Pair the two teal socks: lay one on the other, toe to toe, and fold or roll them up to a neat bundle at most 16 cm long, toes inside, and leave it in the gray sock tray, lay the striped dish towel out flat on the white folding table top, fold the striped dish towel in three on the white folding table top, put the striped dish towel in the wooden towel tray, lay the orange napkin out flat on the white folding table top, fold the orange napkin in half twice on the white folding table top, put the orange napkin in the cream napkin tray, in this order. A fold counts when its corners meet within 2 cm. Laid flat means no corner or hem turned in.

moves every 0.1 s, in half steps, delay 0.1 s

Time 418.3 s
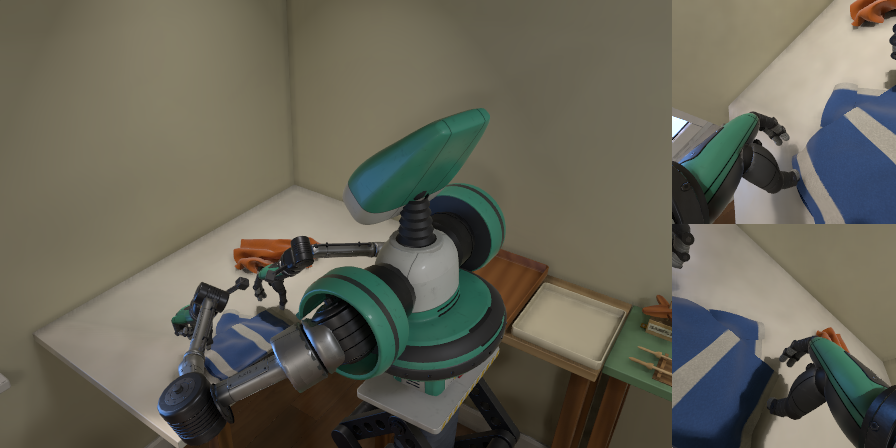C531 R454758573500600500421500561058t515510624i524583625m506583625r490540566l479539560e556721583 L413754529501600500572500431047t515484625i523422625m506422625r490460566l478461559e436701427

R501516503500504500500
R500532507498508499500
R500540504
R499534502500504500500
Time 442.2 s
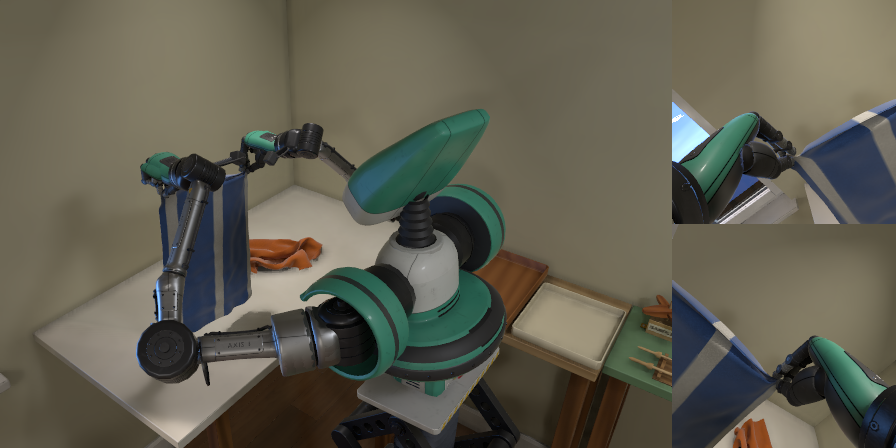C531 R443660581457585531431447550000t513539623i524549625m506543623r490543556l478542551e532690591 L406650533463585538559553440000t515463625i525452625m507452626r490457556l478458551e429673432

hold
hold
hold
hold
R512498493e507494504 L510500492
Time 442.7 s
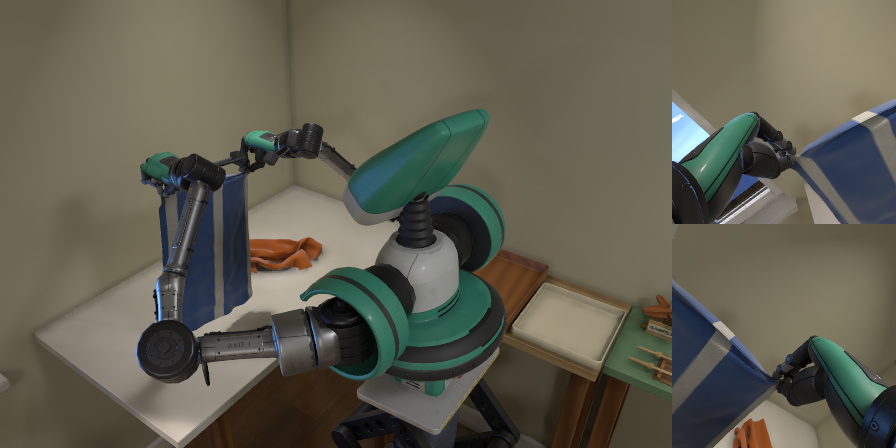C531 R443660581457585531431447550000t513539623i524549625m506543623r490543556l478542551e532690591 L406650533463585538559553440000t515463625i525452625m507452626r490457556l478458551e429673432

R521496485 L520502484
R531492477 L531506475
R536494473 L537512472498502499500
R536494473499500497500 L536514471
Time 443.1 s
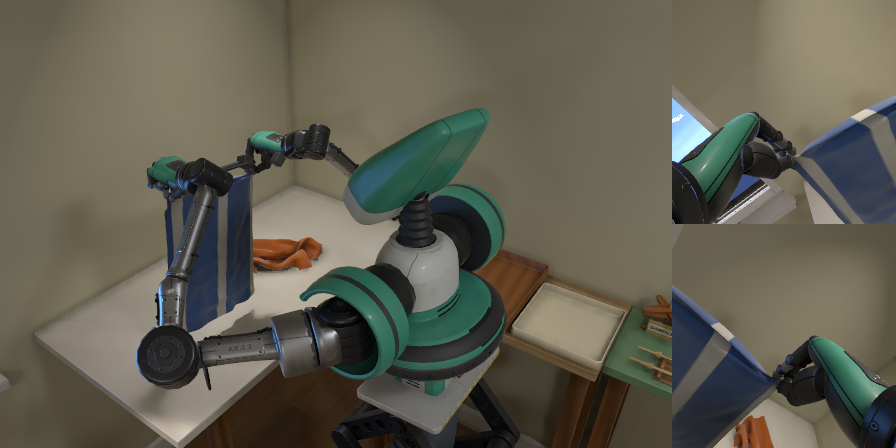C531 R448659577457585531431447550000t513539623i524549625m506543623r490543556l478542551e533689592 L411651529463585538559553440000t515463625i525452625m507452626r490457556l478458551e430673428

R535498475 L534518474
R534502474 L532522476499500497500
R532510476498500499500 L532524476498500496500
R530522476498500496500 L531530475
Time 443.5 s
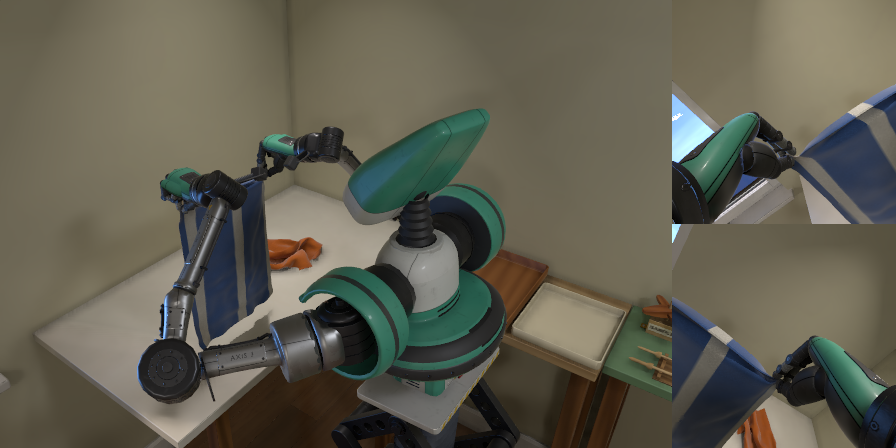C531 R456659572458585531431448550000t513539623i524549625m506543623r490543556l478542551e534689592 L418656523464585538559552439000t515463625i525452625m507452626r490457556l478458551e431675422

R525534480 L526534479497500498500
R511536490498500496500 L510534492
R494534506 L494530506497500498500
R476530518498500496500 L478528519497500498500
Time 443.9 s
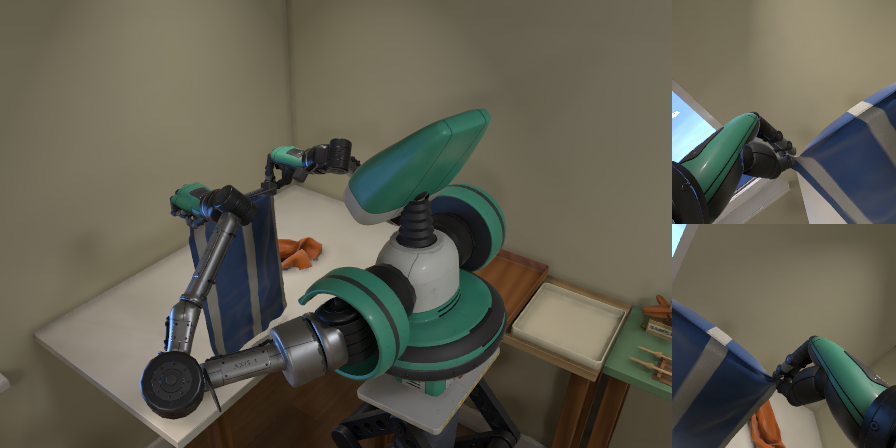C531 R460666568459586529430450550000t513539623i524549625m506543623r490543556l478542551e536693592 L422663520465586537560551438000t515463625i525452625m507452626r490457556l478458551e433676416

R465528528498500496500 L466526526498500496500
R463526531498500496500 L462524530498500496500
R464526529e509506501 L463524528497500498500
R466526526498500499500 L466526526497502498500
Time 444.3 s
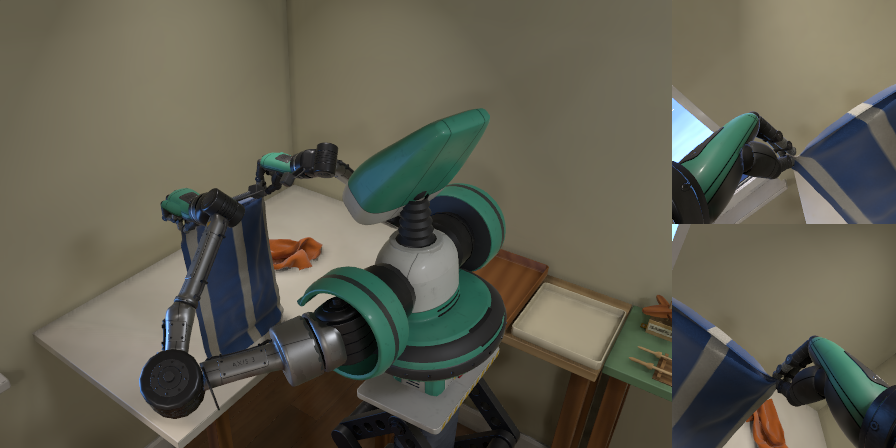C531 R453672574462588528428453551000t513539623i524549625m506543623r490543556l478542551e538696591 L415668526468588535562547437000t515463625i525452625m507452626r490457556l478458551e433679419

R470526524497500498500 L469528523
R471528522 L470530524498500499500
R471530522498500499500 L470530524498498499500
R472530525499500497500 L473530523497500498500
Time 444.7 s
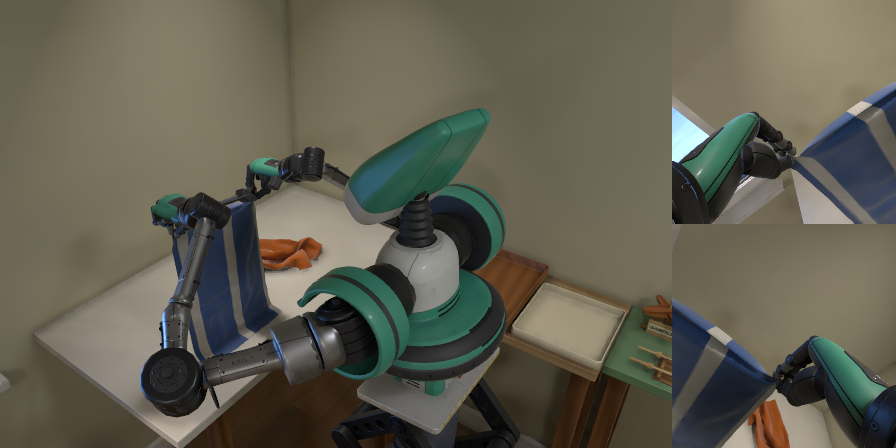C531 R446679579464589527428455552000t513539623i524549625m506543623r490543556l478542551e539698591 L408675531469589533562545436000t515463625i525452625m507452626r490457556l478458551e432681423

R472530525498500496500 L473530523497500498500e497504512
R471532522 L471530522
R471532522498500499500 L471530522499500497500
R471530522498500499500 L471532522498500496500
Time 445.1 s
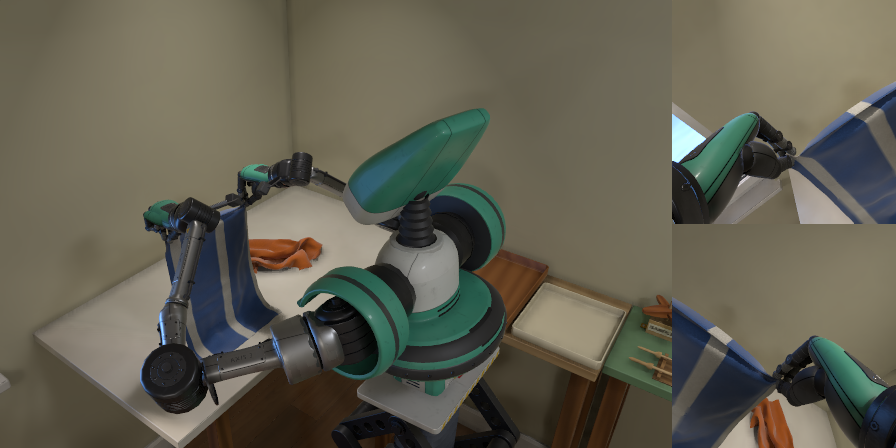C531 R440686584466591525427458553000t513539623i524549625m506543623r490543556l478542551e538700590 L402682536471590531563543435000t515463625i525452625m507452626r490457556l478458551e431683426

R471528522497500498500 L471530522
R471530522498500496500 L471530522498500499500
R471530522 L471530522497500498500
R473530523498500499500 L471530522497500498500
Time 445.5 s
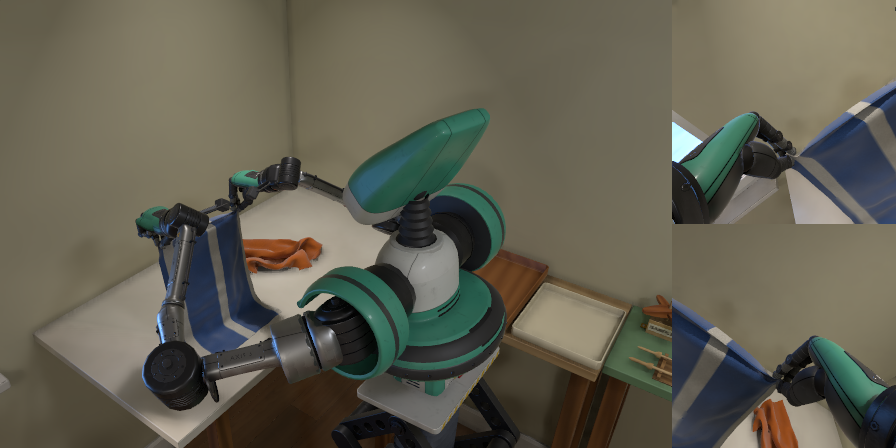C531 R433693589468592524426460554000t513539623i524549625m506543623r490543556l478542551e537701589 L396689541473592529564540434000t515463625i525452625m507452626r490457556l478458551e431686431

R473530523497500498500 L471530522497500498500
R473532523498500496500e492496497 L471530522
R473530523498500496500 L473530523498500499500
R474528521 L475528520497500498500
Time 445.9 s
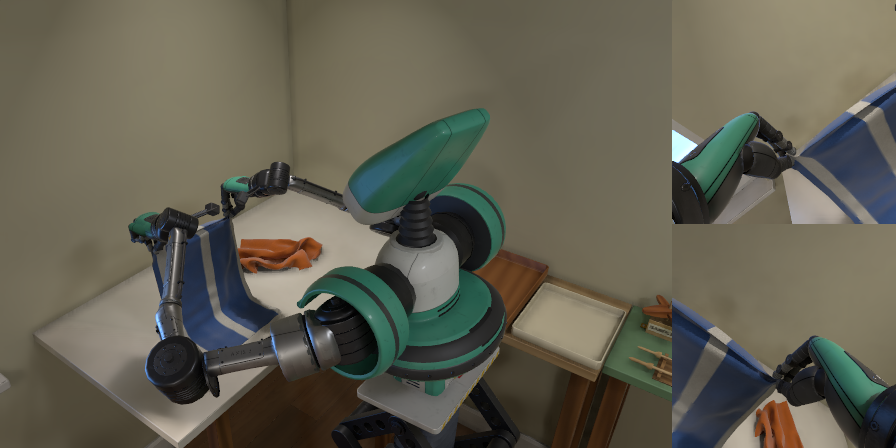C531 R426700595471593522424464555000t513539623i524549625m506543623r490543556l478542551e535701587 L389696546475593527565537433000t515463625i525452625m507452626r490457556l478458551e430688437

R476524518498500499500 L477524516
R482518512 L482518512499500497500
R487512508 L487514508
R494506506500498500500 L495506504
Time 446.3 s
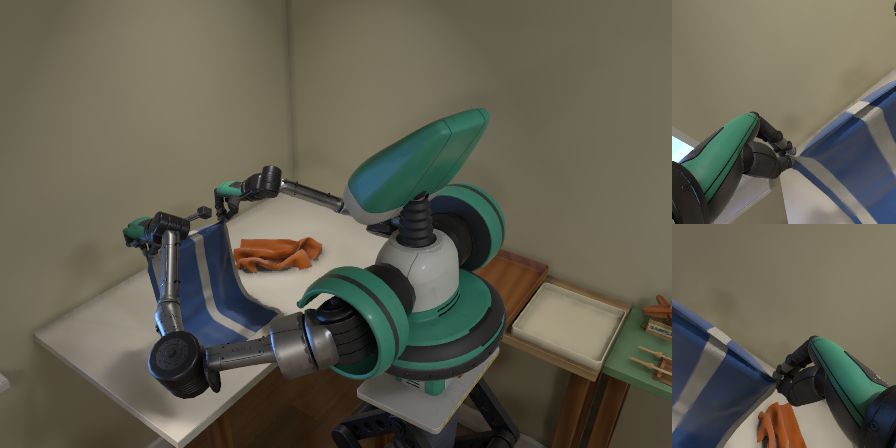C531 R422705597472594521424465555000t513539623i524549625m506543623r490543556l478542551e533702586 L385701549477594525565534433000t515463625i525452625m507452626r490457556l478458551e430689441

hold
R502498501500500500500
L500498500
R501498498
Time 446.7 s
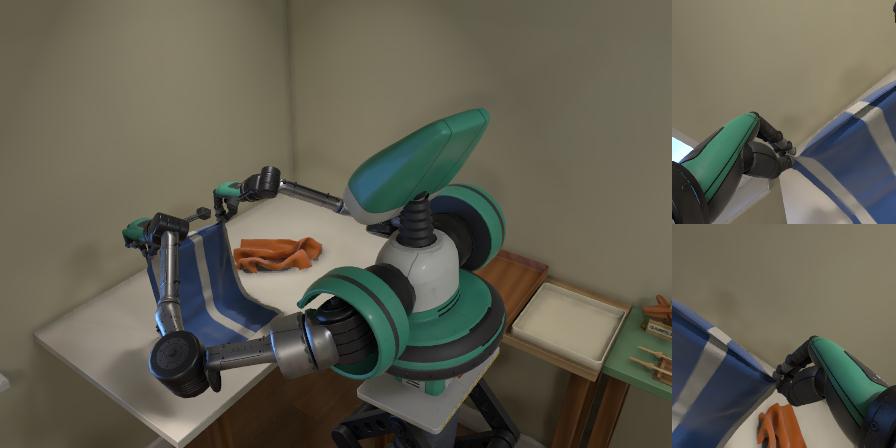C531 R422705598472594520424466555000t513539623i524549625m506543623r490543556l478542551e533702586 L385701550477594526565535433000t515463625i525452625m507452626r490457556l478458551e430689441

hold
hold
hold
hold
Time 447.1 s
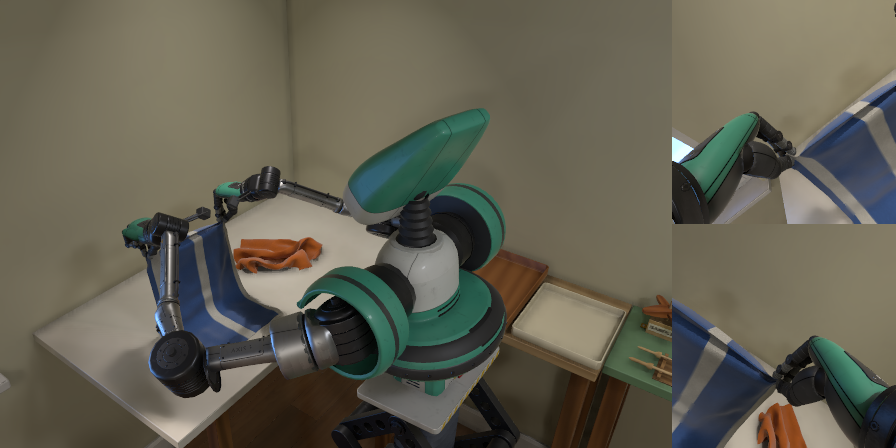C531 R422705598472594520424465555000t513539623i524549625m506543623r490543556l478542551e533702586 L385701550477594526565535433000t515463625i525452625m507452626r490457556l478458551e430689441

L501498498
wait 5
R508500495 L507498493
R516500486 L516500486
R525500480 L523500479499500502500
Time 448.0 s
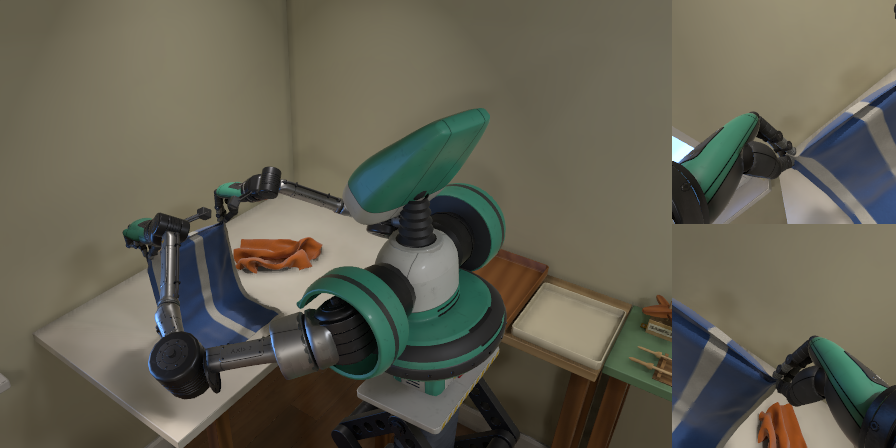C531 R423705597472594520424465555000t513539623i524549625m506543623r490543556l478542551e533702586 L386701549477594526565535433000t515463625i525452625m507452626r490457556l478458551e430689441

R529500478 L528502475
R531502477 L530504476
R530502476 L528504475
R529506478 L528506475e502494471
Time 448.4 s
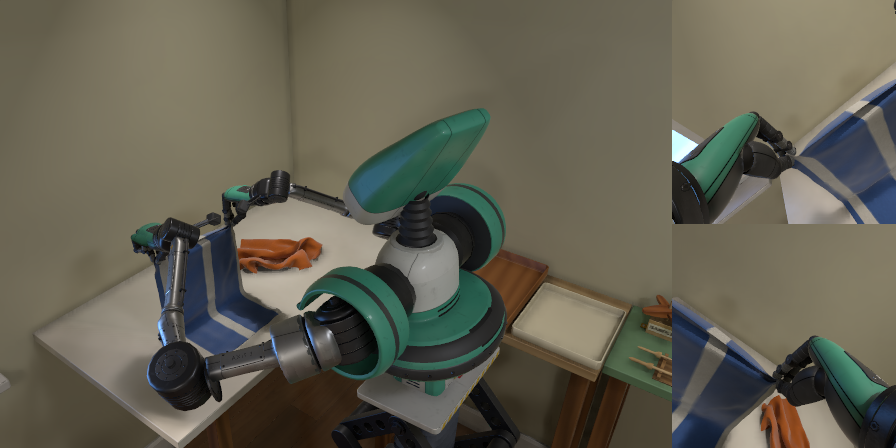C531 R429706592472594520424465555000t513539623i524549625m506543623r490543556l478542551e537704587 L392702544476594525565535433000t515463625i525452625m507452626r490457556l478458551e431690435

R527508480 L530510476
R529512478 L530512476
R529516478 L527516477498500499500
R529520478e523508505 L526518479
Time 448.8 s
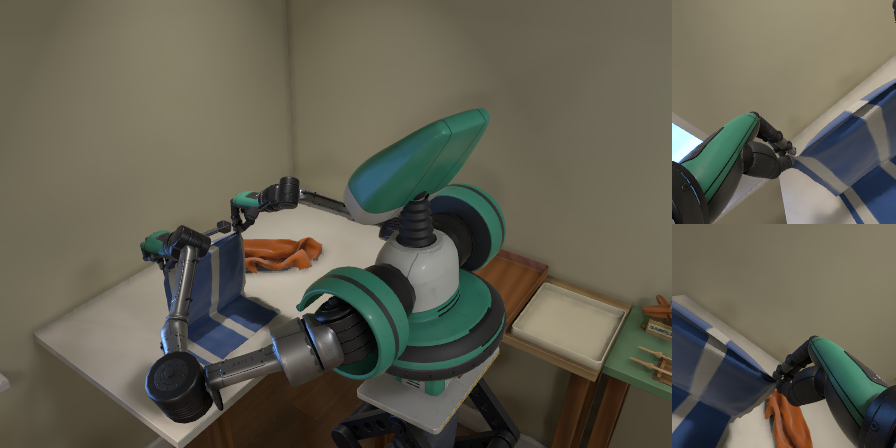C531 R435708588472594521424465555000t513539623i524549625m506543623r490543556l478542551e541707588 L398704539476594525565535433000t515463625i525452625m507452626r490457556l478458551e432690428

R527522480 L525520480
R525522483 L525522480
R524524482 L524524482
R523526484 L521526483
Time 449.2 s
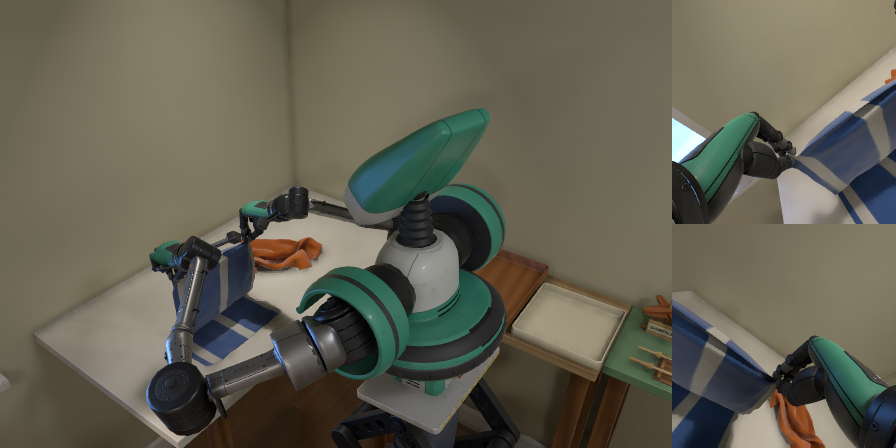C531 R441713583472594520424465555000t513539623i524549625m506543623r490543556l478542551e546710588 L403709534476594525565535433000t515463625i525452625m507452626r490457556l478458551e434691423

R520528484 L520528484
R520530484 L520530484
R520530484 L520530484
R519530486 L520530484
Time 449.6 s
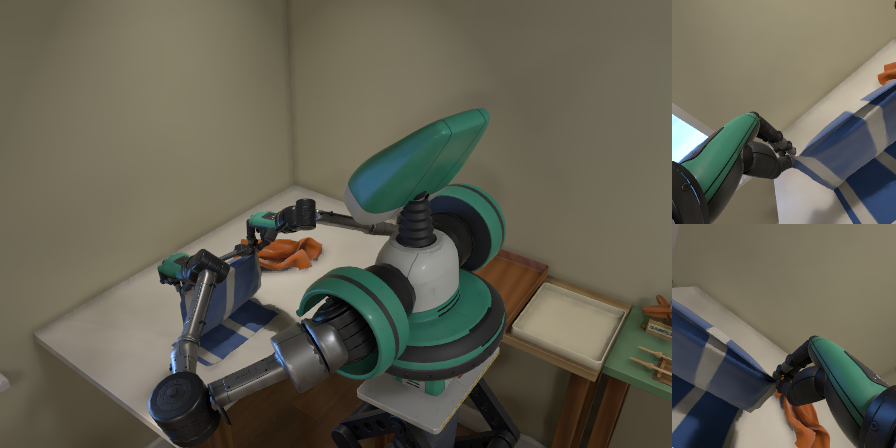C531 R445719580472594520424465555000t513539623i524549625m506543623r490543556l478542551e551713588 L408715531476594525565535433000t515463625i525452625m507452626r490457556l478458551e436692418

R519530486 L517530485
R519530486 L517530485
R519530486 L517530485
R518528488 L516528486
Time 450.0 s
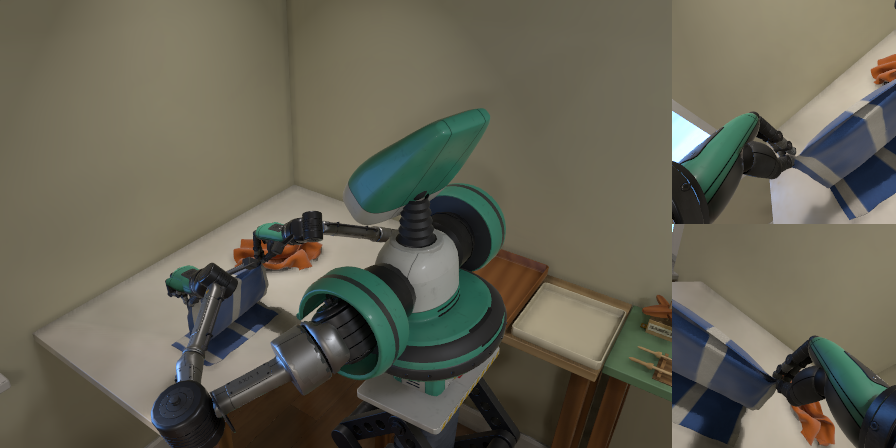C531 R449726577472594520424465555000t513539623i524549625m506543623r490543556l478542551e556716587 L412722528476594525565534432000t515463625i525452625m507452626r490457556l478458551e438693414

R515526488 L515524488
R512520493 L511520490
R508514495 L509514494
L505508496
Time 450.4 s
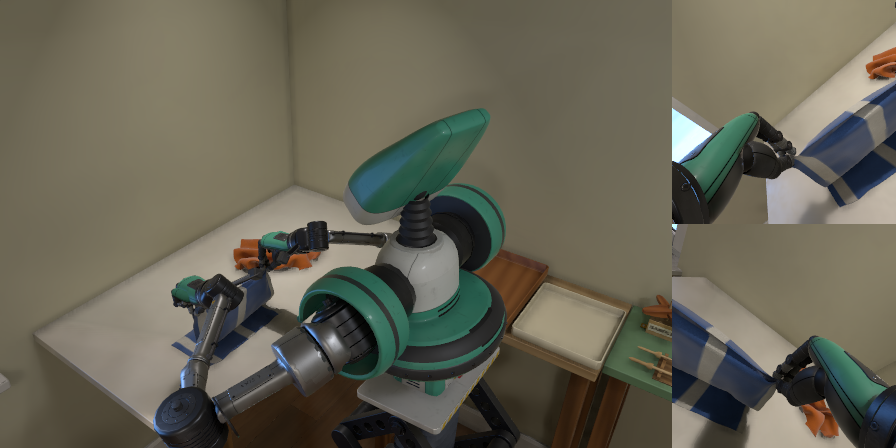C531 R452731575472594520424465555000t513539623i524549625m506543623r490543556l478542551e559719586 L415727526476594525565535433000t515463625i525452625m507452626r490457556l478458551e439694412

R501502498
hold
hold
hold
hold
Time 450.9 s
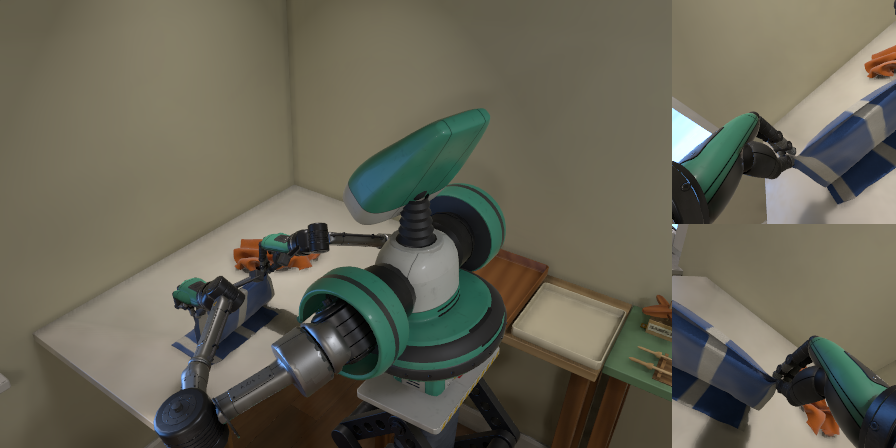C531 R452731574472594520424466555000t513539623i524549625m506543623r490543556l478542551e560719586 L415728525476594525565534432000t515463625i525452625m507452626r490457556l478458551e439694411

hold
R504502498498500499500 L503504499
R508508495 L508508495498500499500
R512512493499500497500e508498503 L512512493
R514514490498500496500 L513514492498500499500
R514516490 L514516490498500496500
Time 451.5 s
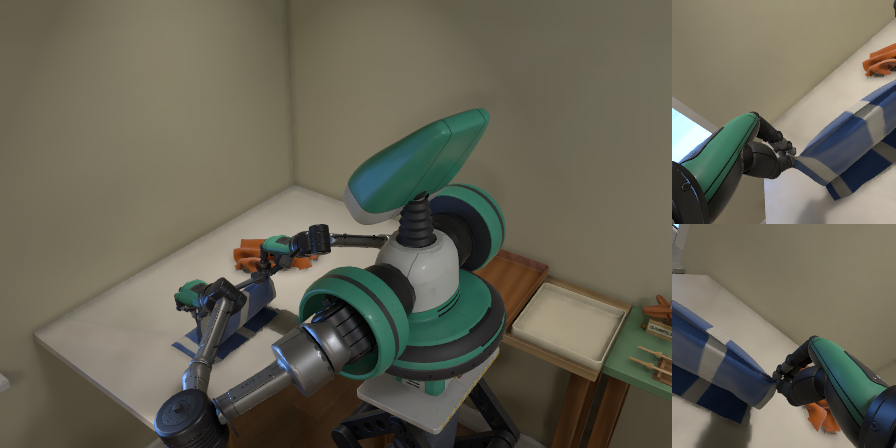C531 R454733573473594519423467555000t513539623i524549625m506543623r490543556l478542551e561719586 L417730524477594524565534432000t515463625i525452625m507452626r490457556l478458551e440694410

R515518488498500496500 L514516490
R517518489 L515516488498500499500
R517518489498500496500 L515516488497500498500
R518518488 L516518486
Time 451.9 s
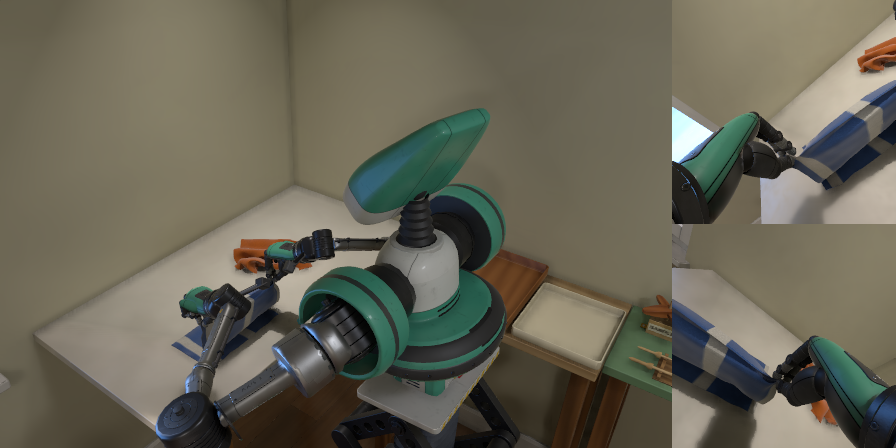C531 R457737571475595518423469556000t513539623i524549625m506543623r490543556l478542551e563720585 L419733522478595523566532432000t515463625i525452625m507452626r490457556l478458551e441695409

R519518486498500496500 L518518488497500498500
R515516488498500496500 L514516490498500496500
R506510494498500496500 L507512493496500495500
R495506504496500495500 L494506501495500497500e495496508
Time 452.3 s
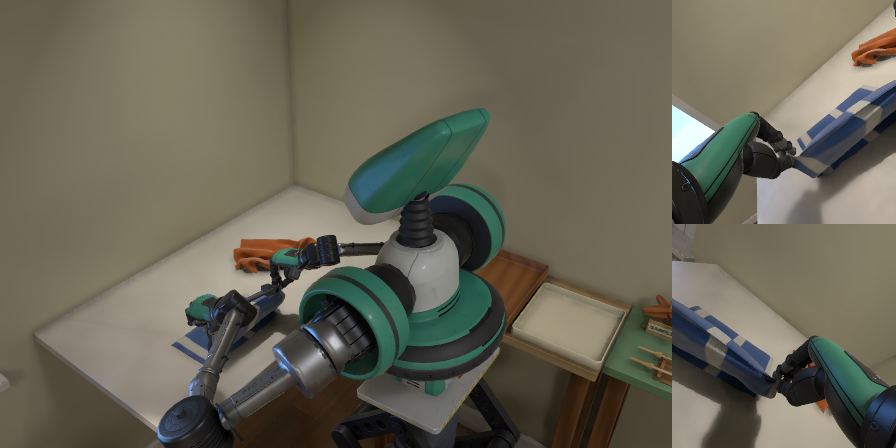C531 R461741568478596517422472556000t513539623i524549625m506543623r490543556l478542551e565721584 L423737520480596521567529431000t515463625i525452625m507452626r490457556l478458551e442695407

R485504512496500495500 L485504512495500497500
R479502517496500495500 L479502517496500495500
R478502519496500495500 L478504519496500495500
R479504517496500495500 L477502516495500497500
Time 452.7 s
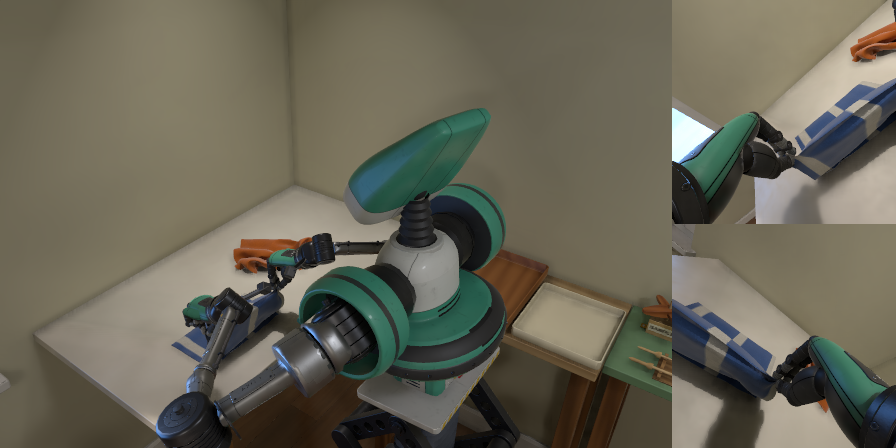C531 R458742570481597514421477557000t513539623i524549625m506543623r490543556l478542551e563721584 L421738522483597518568524431000t515463625i525452625m507452626r490457556l478458551e440695410

R480506516498500496500 L481504514495500497500
R480506516498500496500 L481508514498500496500
R481508514498500496500 L481510514498500496500
R481510514497500498500 L481510514497500498500
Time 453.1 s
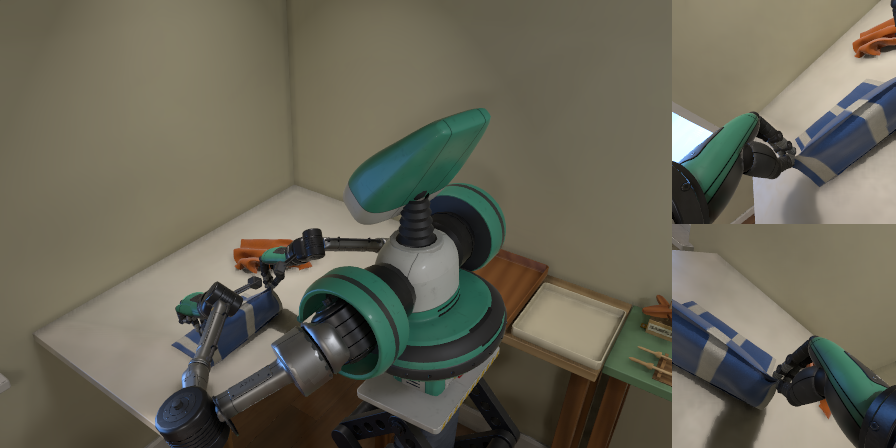C531 R454743573485598512421481558000t513539623i524549625m506543623r490543556l478542551e559720584 L416740525486598515568520430000t515463625i525452625m507452626r490457556l478458551e439697415

R483512515497500498500e488494504 L482512512497500498500
R484512514498500496500 L484512514497500498500
R485514512498500496500 L484512514497500498500
R485514512498500496500 L484512514497500498500
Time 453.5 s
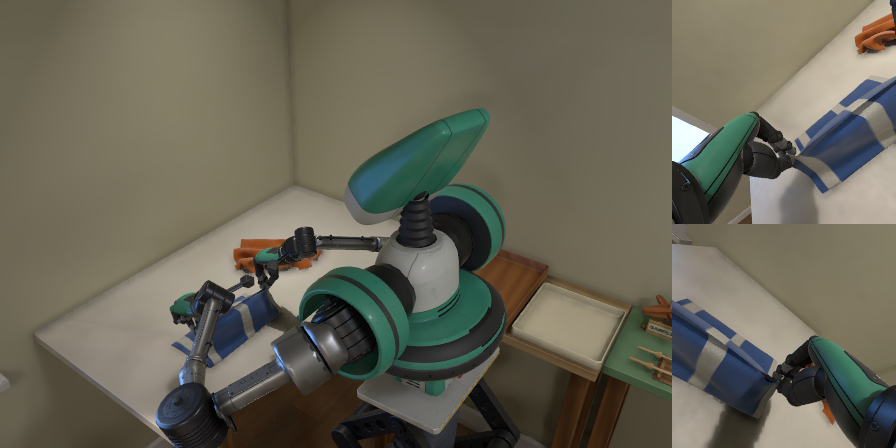C531 R449746577488599509420485558000t513539623i524549625m506543623r490543556l478542551e555720584 L412743528489599512569516429000t515463625i525452625m507452626r490457556l478458551e437699420

R485516512498500496500 L485514512498500496500
R485516512498500496500 L486516510498500496500
R485516512498500496500 L486518510497500498500
R488516511497500498500 L485518512497500498500
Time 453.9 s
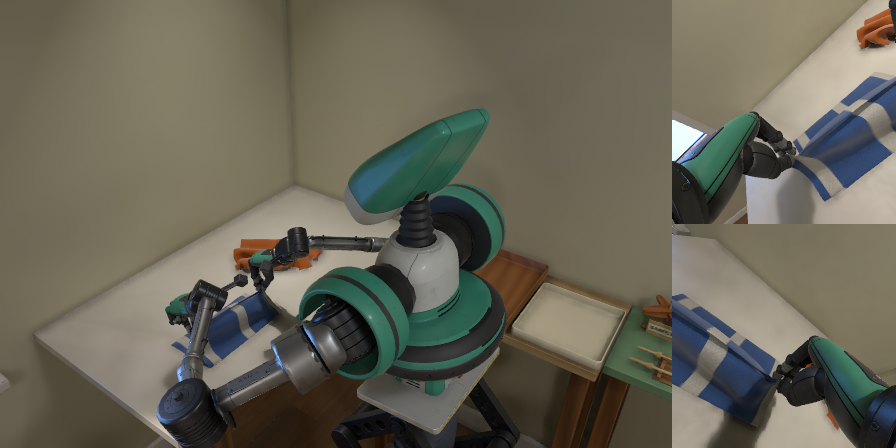C531 R447750579491599507420488558000t513539623i524549625m506543623r490543556l478542551e553720583 L409746530491599510569513429000t515463625i525452625m507452626r490457556l478458551e437700423

R488518511497500498500 L485516512497500498500
R486518510 L486516510497500498500
R486516510499500497500 L487518508
R488518511499500497500 L487518508498500499500
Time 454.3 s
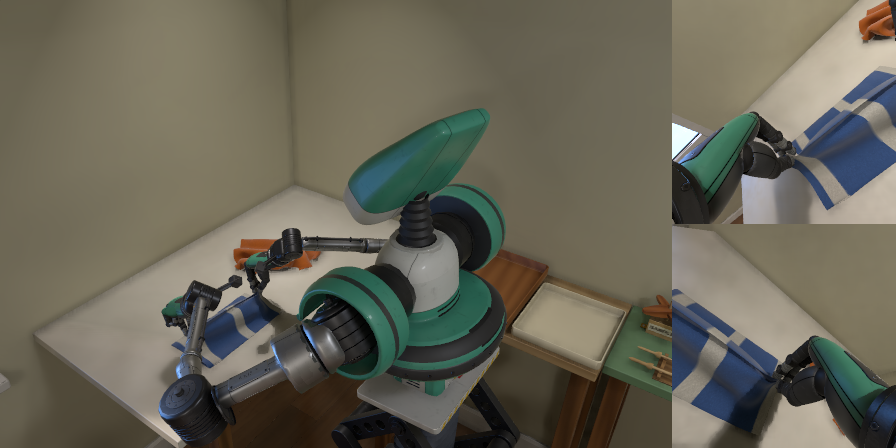C531 R444754581493600505419491559000t513539623i524549625m506543623r490543556l478542551e550720582 L406750533493600507569510429000t515463625i525452625m507452626r490457556l478458551e437702427

R489518510 L489518510e497500515
R489516510498500499500 L489516510498500499500
R490514508 L488514507
R493512507 L491512506
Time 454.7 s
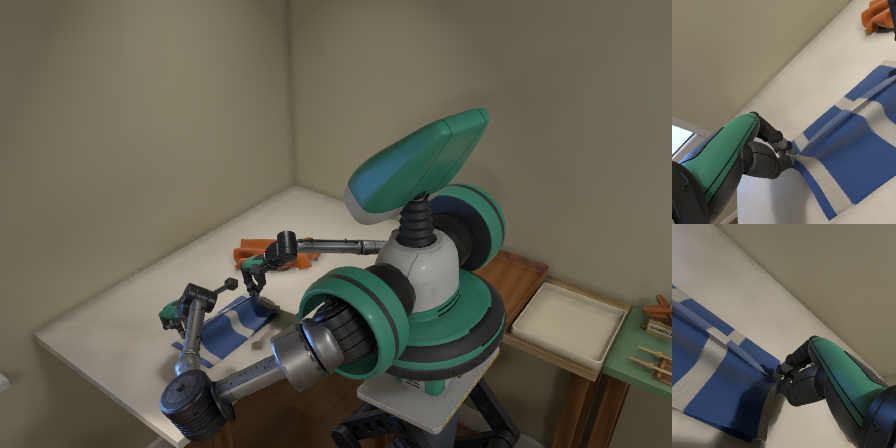C531 R441757583495600504419493559000t513539623i524549625m506543623r490543556l478542551e548720581 L403754535494600506570508429000t515463625i525452625m508452626r490457556l478458551e436703430

R497508505500500500500 L495508504500500500500
R499504502 L497504501
hold
R500500500
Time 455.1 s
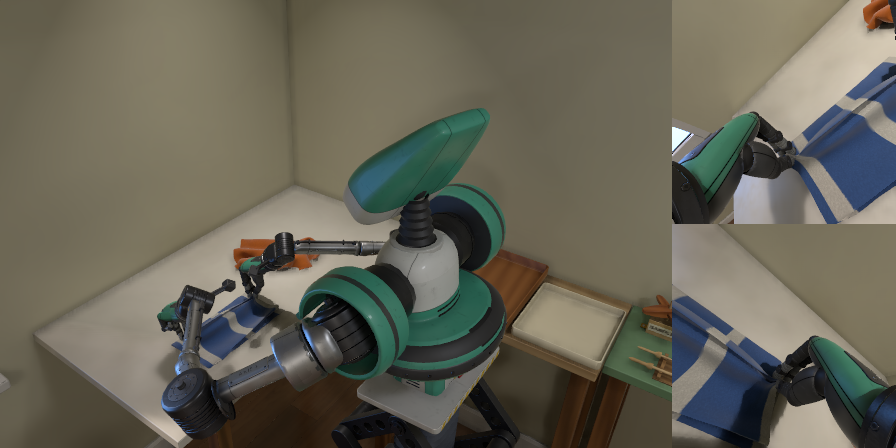C531 R440760584495600504419494559000t513539623i524549625m506543623r490543556l478542551e547720581 L402756536495600505570508429000t515463625i525452625m508452626r490457556l478458551e436703432

hold
L500500500
R504502498 L499504502
R508504495 L495510504
R509508494 L493514507
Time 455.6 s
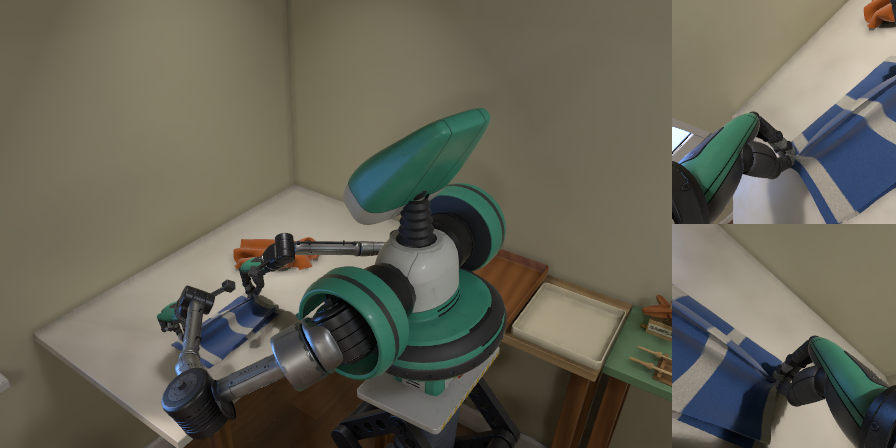C531 R440760584495600504419493559000t513539623i524549625m506543623r490543556l478542551e547720581 L402756536495600506570508429000t515463625i525452625m507452626r490457556l478458551e436704432

R509510494502498501500 L492518509
R506512494 L491522506502502501500
R505512496501500503500 L491522506
R503512499 L493520507
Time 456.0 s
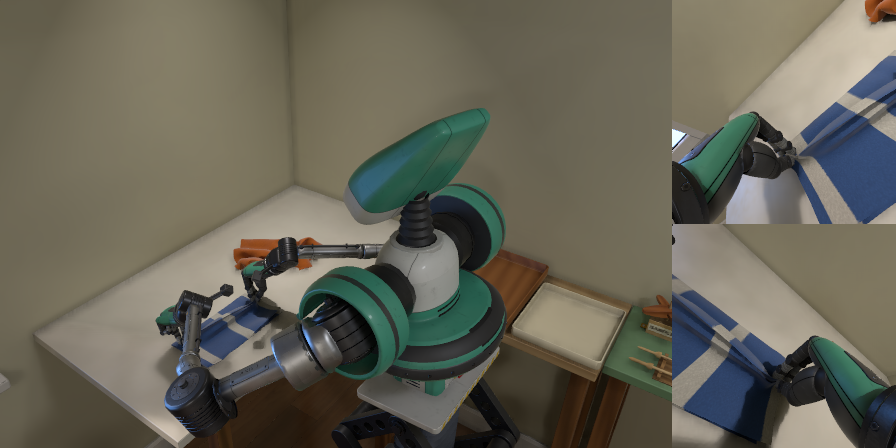C531 R441762583494600505419492558000t513539623i524549625m506543623r490543556l478542551e549721580 L400761538495600506569508428000t515463625i525452625m507452626r490457556l478458551e437705434

R502512501 L493516507
R499510502 L495514504
R497506501 L498510503
R499504502
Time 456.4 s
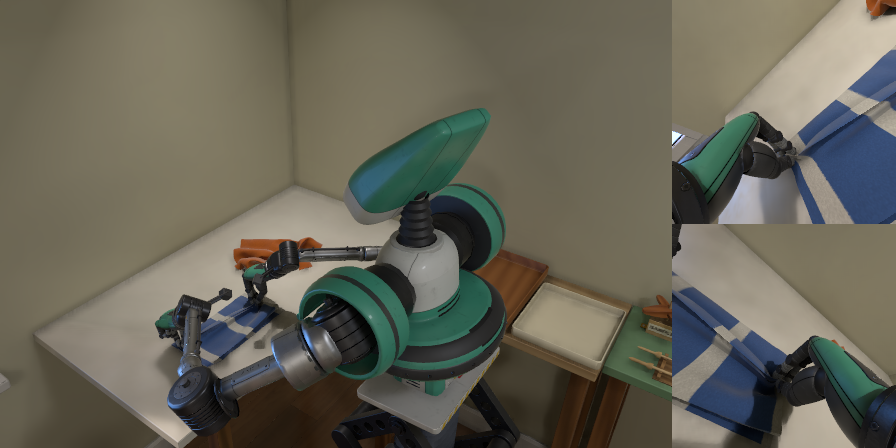C531 R441764583493600505419492558000t513539623i524549625m506543623r490543556l478542551e550722580 L399764539495600506569508428000t515463625i525452625m507452626r490457556l478458551e437707436

hold
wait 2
Rt503511496i498492496m500499498r500500501 Lt502481493i496507497m498507495
Rt503502499i500502500m501509501r500500503l501498502 Lt501492497i499498500m499498498r500501502l501501503
Rt502491501i501513501m501516502r500498508l500499504 Lt500504499i500488501m499487499r500502505l501503505
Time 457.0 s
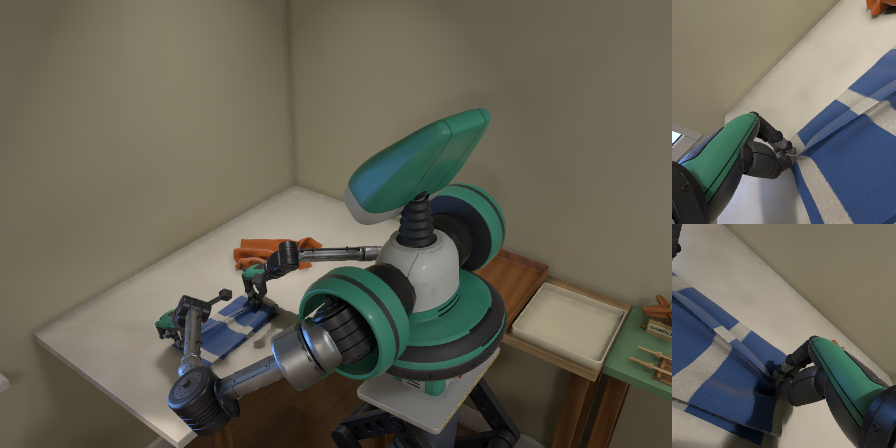C531 R441765583493600505419492558000t513539623i524549625m506543623r490543556l478542551e550722580 L399765539494600506569508428000t515463625i525451625m507452626r490457556l478458551e438707437

Rt501487502i500514500m501519502r500499506l500498505 Lt500509500i501486500m499485500r500502509l500502504
Rt501485502i499516499m500521502l500499504 L500500500t499511500i500485499m499485500l500501503
Rt500493501i498512498m499516501r500500502l500500502 Lt500507500i499492499m500493500l500500502
Ri497508498m499512500r500500502l500500502 Li499498500m500498500r500500502
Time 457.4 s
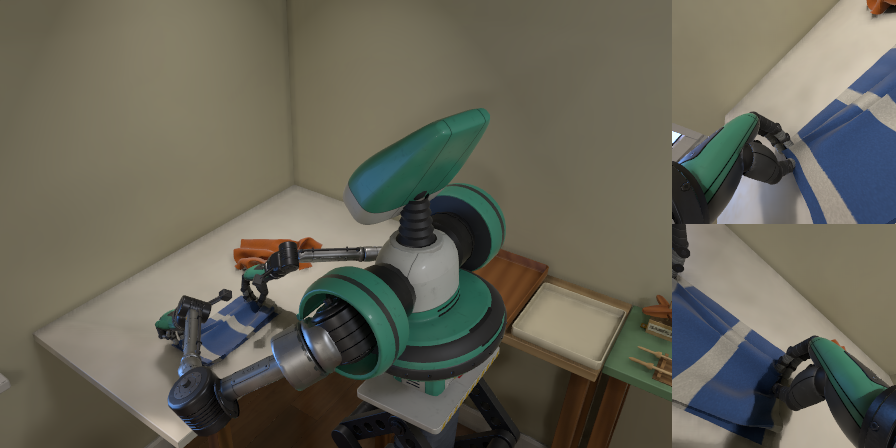C531 R441765583493600505419492558019t515529624i525564626m507562624r490541563l478539556e550722580 L399765539494600506569508428017t515469625i525437626m506437625r490460564l478461556e438707436

Rm500507500 Ll500500502
Ri499501500r500500502
Ri500498501m500500501r500499501l501500502 Lm500501500l500500502
Rt500507499i501502501m500501500l501500501 Lt500499500
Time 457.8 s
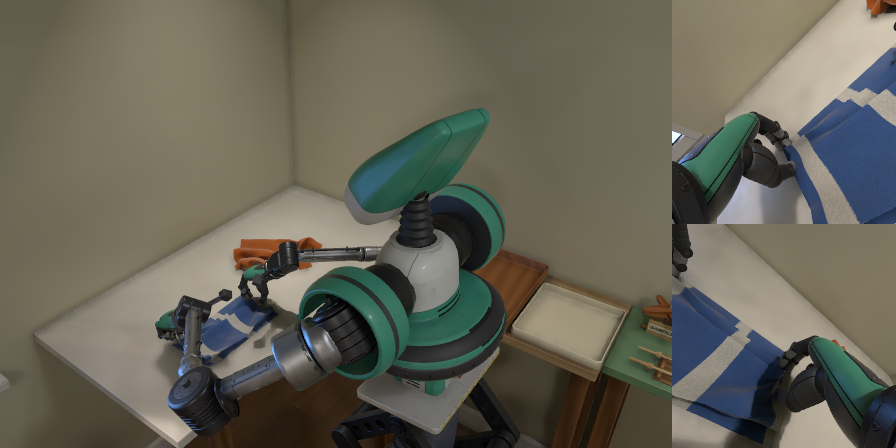C531 R441765583493600505419492558032t515526624i522573624m506574625r490541565l478539558e550722580 L399765539494600506569508428022t515472624i524435626m506435625r490460566l478461558e438707436

Rt501513497i501498500m500496499r500500498l501500499
Rt502518495i500495499m500493498r500500497l501500497
hold
Rt499489502i500501501m501501501r500500502l500500502
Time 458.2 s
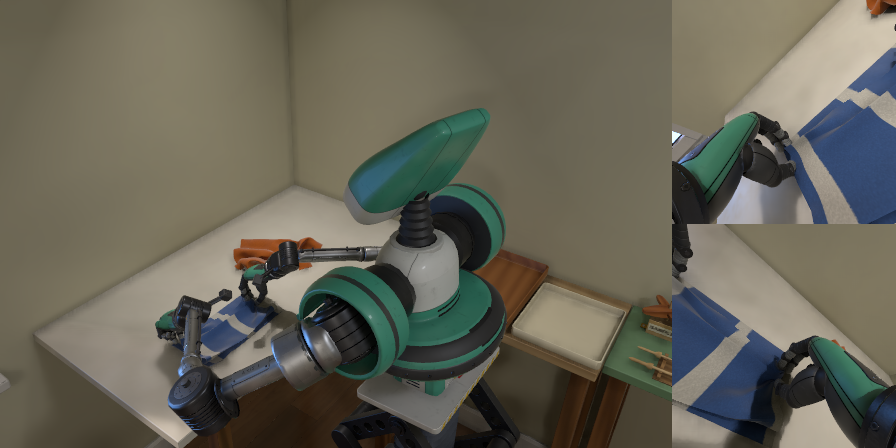C531 R441765583493600505419492558013t516541621i523569624m506568624r490541564l479539557e550722580 L399765539494600506569508428020t515471624i524435625m506435625r490460566l478461559e438707437

Ri501499501m501500502
hold
Rt500497501i500501500m500501500
Rt501508499i499498500m500498499r500500499l500500499
